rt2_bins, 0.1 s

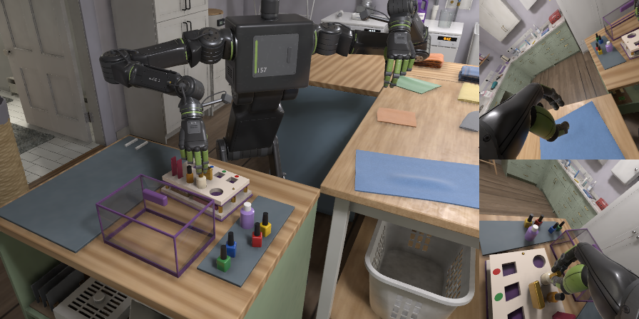R 433 -330 128, 1 1 -100, 99 -11 1, 6, tips 14 35 125, 24 54 126, 6 57 126, -10 42 57, -22 42 52. L 400 249 325, 1 0 -100, -91 42 -1, 32, tips 15 -23 124, 24 -70 125, 7 -70 125, -10 -41 66, -21 -39 60. Base. Camera 1366 -479 698, -83 23 -50, 26 96 1

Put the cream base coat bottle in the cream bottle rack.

0 129 128 127 128 128 128 255 128 128 128 128 128 128 128 128 128 128 128 128 128 128 128 128 128 128 128 128 128 169 128 128 128 128 128 128 128 128 128 128 128 128 128 128 128 128 128 128
